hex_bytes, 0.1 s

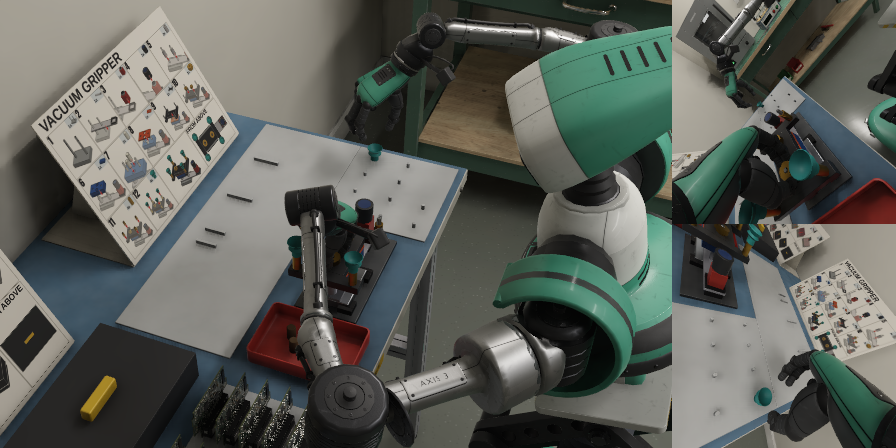R 82 1098 1517, -4 99 10, -91 0 -41, 44, tips 15 18 124, 23 77 125, 6 76 125, -10 40 66, -21 39 59. L -2 1063 1119, -15 99 7, -42 0 -91, 20, tips 16 -31 124, 23 -67 125, 6 -65 125, -9 -40 63, -21 -40 57. Base. Camera 1169, 0 66 75, 100 0 0

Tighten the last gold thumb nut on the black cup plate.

8008008008008008008A88008008008008008008008008008008008008008008007F98007FA8787FEAA0F1A7FE7E97F88008008008008008008008008007FB8027F0800800800
